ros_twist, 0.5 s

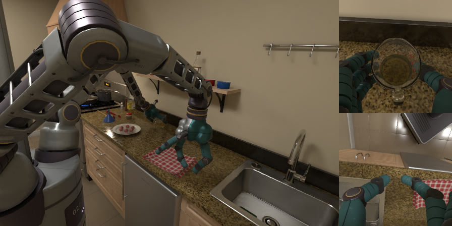R 664 73 205, -1 0 -100, -79 61 1, 30, tips 0 -30 232, 37 164 207, 0 28 234, -37 164 206. L 478 1007 69, 48 56 -67, 76 -65 0, 106, tips 0 71 232, 37 -60 235, 0 -64 235, -37 -56 235. Camera 541 -620 669, 2 95 -31, 100 0 7

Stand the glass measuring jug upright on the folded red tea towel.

right_twist: {linear: {x: 0.000, y: 0.000, z: 0.000}, angular: {x: 0.00, y: 0.00, z: 0.00}}
right_gripper: {position: 0.030}
right_thumb: {thumb_x: 0.000, thumb_y: 0.000, thumb_z: 0.000}
right_index: {index_x: 0.000, index_y: 0.000, index_z: 0.000}
right_middle: {middle_x: 0.000, middle_y: 0.000, middle_z: 0.000}
right_ring: {ring_x: 0.000, ring_y: 0.000, ring_z: 0.000}
left_twist: {linear: {x: 0.001, y: -0.001, z: 0.000}, angular: {x: 0.00, y: 0.00, z: 0.00}}
left_gripper: {position: 0.085}
left_thumb: {thumb_x: 0.000, thumb_y: -0.054, thumb_z: -0.008}
left_index: {index_x: 0.000, index_y: 0.031, index_z: -0.004}
left_middle: {middle_x: 0.000, middle_y: 0.031, middle_z: -0.004}
left_ring: {ring_x: 0.000, ring_y: 0.029, ring_z: -0.004}
